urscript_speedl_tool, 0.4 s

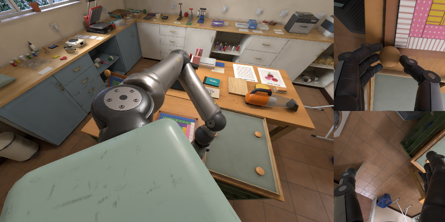R 462 284 -247, 0 100 0, -44 0 90, 126, tips 0 -75 145, 23 74 147, 0 74 147, -23 74 147. L 150 669 209, -1 100 -3, 25 3 97, 36, tips 0 28 145, 23 -21 146, 0 -26 147, -23 -19 146. Base. Head 64 52. Camera 726, 0 79 62, 100 0 0

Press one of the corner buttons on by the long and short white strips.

speedl(in_tool([0.000, 0.000, 0.000, 0.00, 0.00, 0.00]), a=5) # right
rq_move(0) # right
set_thumb([0.000, 0.000, 0.000]) # right
set_index([0.000, 0.000, 0.000]) # right
set_middle([0.000, 0.000, 0.000]) # right
set_ring([0.000, 0.000, 0.000]) # right
speedl(in_tool([0.002, -0.005, 0.007, 0.00, 0.00, 0.00]), a=5) # left
rq_move(213) # left
set_thumb([0.000, 0.009, 0.000]) # left
set_index([0.000, -0.003, 0.000]) # left
set_middle([0.000, -0.004, -0.001]) # left
set_ring([0.000, -0.003, 0.000]) # left
set_base([0.000, 0.000, 0.000])
set_head([0.00, 0.00])
